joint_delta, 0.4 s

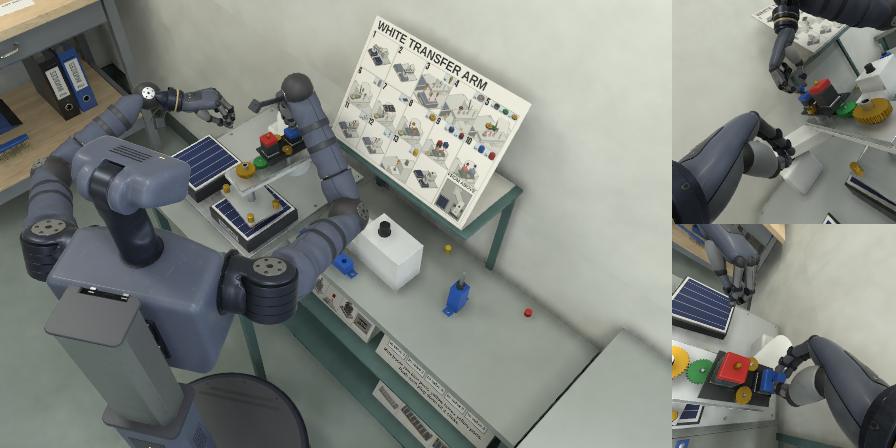R joints 66 18 -34 88 44 -96 5, 639 -103 1035, 7 -7 -99, 84 54 2, 10, tips 15 35 124, 24 59 125, 6 60 125, -10 43 56, -22 42 51. L joints 68 37 -59 76 115 -49 -51, 653 83 987, 20 -48 -85, -31 79 -52, 0, tips 11 -40 124, 23 -48 125, 6 -51 125, -10 -41 61, -22 -40 55. Torso joints 639. Base. Camera -496 -497 2101, 61 15 -78, 22 -98 -2

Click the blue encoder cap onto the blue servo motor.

R493502499504498504500490t500511497i499495498m500494498r500500500l500500500 Lt499497499i500500500m500502499r500500501l500500500 B500500500
